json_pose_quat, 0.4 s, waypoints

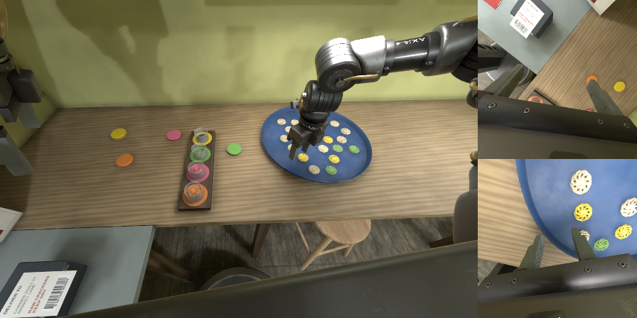R 482 -268 86, 0 0 -100, 42 -91 0, 48. L 383 305 327, -11 28 -95, 93 36 0, 110. Base. Head -9 52. Camera 125 -11 544, 61 -9 -78, -15 -99 0
{"right": {"position": [0.482, -0.268, 0.086], "rotation": [0.002, -0.976, -0.216, 0.001], "gripper": 0.048}, "left": {"position": [0.383, 0.305, 0.327], "rotation": [0.125, -0.557, -0.817, -0.083], "gripper": 0.110}, "base": [0.000, 0.000, 0.000], "head": [-0.151, 0.900]}

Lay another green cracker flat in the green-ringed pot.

{"right": {"position": [0.450, -0.376, 0.066], "rotation": [0.001, -0.976, -0.216, 0.001]}}
